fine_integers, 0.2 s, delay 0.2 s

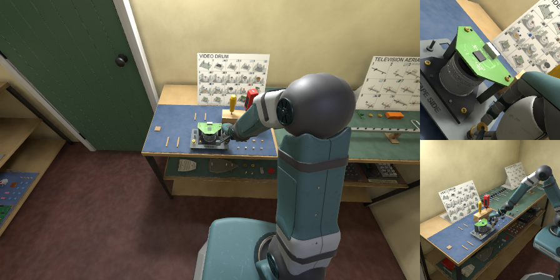R 525 199 60, 3 1 -100, 93 36 3, 3, tips 16 33 124, 16 58 125, 7 45 63. Base. Head 10 53. Camera 13 186 729, 59 11 -80, 18 -98 0
52466,19856,6049,17613,25809,392,339,1615,3293,12408,1642,5801,12494,676,4463,6306,0,0,0,1769,9230

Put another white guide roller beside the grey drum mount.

52481,19883,5270,17608,25816,403,0,1738,4251,12082,1759,4969,12213,674,4468,6302,-2,1,3,1740,9226
